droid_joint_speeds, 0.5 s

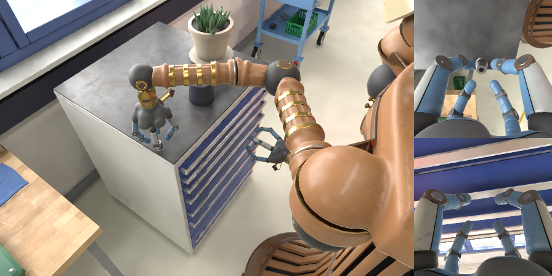R joints -41 -41 18 103 -128 -35 109, 520 -299 336, 100 1 2, -2 59 80, 71, tips 0 -45 179, 45 0 179, 0 46 179, -46 0 179. L joints -58 88 88 98 -88 -92 4, 718 120 623, 0 0 -100, -71 -71 0, 51, tips 0 35 179, 35 0 179, 0 -35 179, -35 0 179. Torso joints 410. Camera 129 574 1466, 40 -51 -77, -81 -59 -3

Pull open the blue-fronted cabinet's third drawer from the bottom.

[-0.29, 0.11, 0.18, -0.62, -0.17, -0.23, 0.30, 0.63, 0.000, 0.000, 0.000, 0.000, 0.000, 0.000, 0.000, 0.000, 0.000, 0.000, 0.000, 0.000, 0.00, -0.03, 0.06, -0.01, 0.04, 0.05, 0.00, 0.73, 0.000, 0.000, 0.000, 0.000, 0.000, 0.000, 0.000, 0.000, 0.000, 0.000, 0.000, 0.000, 0.001]
